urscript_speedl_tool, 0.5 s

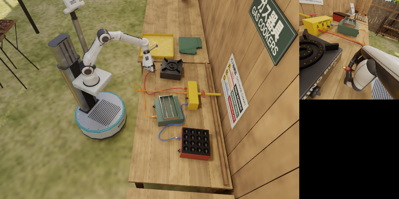R 21 1354 1400, 34 94 -2, -9 1 -100, 1, tips 24 50 154, 26 82 156, 9 64 88, -14 61 79, -31 60 72. Base. Camera 2212, -2 80 60, 100 2 0

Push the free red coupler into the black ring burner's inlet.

speedl(in_tool([0.003, -0.008, 0.002, -0.07, 0.01, 0.12]), a=5)
rq_move(255)
set_thumb([0.001, -0.008, 0.005])
set_index([-0.001, 0.006, 0.004])
set_middle([0.000, 0.000, 0.000])
set_ring([0.000, 0.000, 0.000])
set_little([0.000, 0.000, 0.000])
set_base([0.000, 0.000, 0.000])
